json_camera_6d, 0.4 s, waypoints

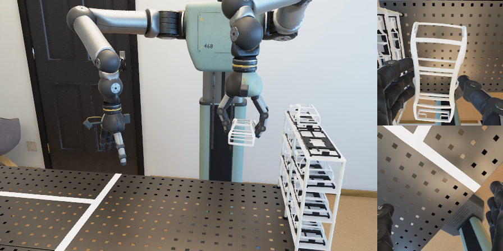R -253 94 1111, 0 95 33, -52 -28 81, 126, tips 0 -76 145, 23 74 147, 0 74 147, -23 74 147. L 135 4 831, 0 94 33, -98 -7 20, 59, tips 0 34 147, 23 -43 147, 0 -43 149, -23 -43 146. Camera 594, 0 -94 -33
{"right": {"position": [-0.253, 0.094, 1.111], "rotation": [-0.856, 0.165, -0.490, -0.517, -0.281, 0.808], "gripper": 0.126, "thumb": [0.000, -0.076, 0.145], "index": [0.023, 0.074, 0.147], "middle": [0.000, 0.074, 0.147], "ring": [-0.023, 0.074, 0.147]}, "left": {"position": [0.135, 0.004, 0.831], "rotation": [-0.217, 0.319, -0.923, -0.976, -0.074, 0.204], "gripper": 0.059, "thumb": [0.000, 0.034, 0.147], "index": [0.023, -0.043, 0.147], "middle": [0.000, -0.043, 0.149], "ring": [-0.023, -0.043, 0.146]}}

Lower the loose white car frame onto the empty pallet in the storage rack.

{"right": {"position": [-0.253, 0.094, 1.111], "rotation": [-0.856, 0.164, -0.491, -0.517, -0.282, 0.808], "gripper": 0.126, "thumb": [0.000, -0.075, 0.145], "index": [0.023, 0.074, 0.147], "middle": [0.000, 0.074, 0.147], "ring": [-0.023, 0.073, 0.147]}, "left": {"position": [0.245, -0.020, 0.782], "rotation": [-0.138, 0.328, -0.934, -0.990, -0.048, 0.130], "gripper": 0.044, "thumb": [0.000, 0.030, 0.147], "index": [0.023, -0.043, 0.147], "middle": [0.000, -0.037, 0.149], "ring": [-0.023, -0.043, 0.146]}}
